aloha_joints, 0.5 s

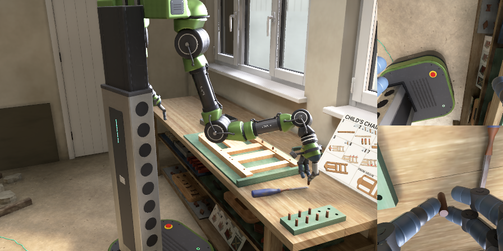R joints 57 10 97 -27 -84 -127, 314 -647 103, 8 5 -100, 37 93 8, 7, tips 0 -8 146, 12 20 147, -12 11 146. L joints 57 -20 129 39 -97 111, 276 400 115, -1 1 -100, 94 -35 -1, 111, tips 0 65 146, 12 -63 147, -12 -63 147. Torso joints 601. Base. Camera -853 -1361 774, 59 74 -32, 78 -63 -3
[1.002, -0.353, 2.259, 0.681, -1.698, 1.940, 0.88, 0.000, 0.065, 0.146, 0.012, -0.063, 0.147, -0.012, -0.063, 0.147, 0.994, 0.180, 1.697, -0.470, -1.458, -2.210, 0.05, 0.000, -0.008, 0.146, 0.012, 0.020, 0.147, -0.012, 0.011, 0.146, 0.601, 0.000, 0.000, 0.000]

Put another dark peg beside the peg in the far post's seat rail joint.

[1.003, -0.353, 2.259, 0.681, -1.698, 1.940, 0.88, 0.000, 0.065, 0.146, 0.012, -0.063, 0.147, -0.012, -0.063, 0.147, 0.772, 0.075, 1.831, -0.403, -1.424, -2.336, 0.00, 0.000, -0.004, 0.144, 0.012, 0.021, 0.147, -0.012, 0.005, 0.144, 0.601, 0.000, 0.000, 0.001]
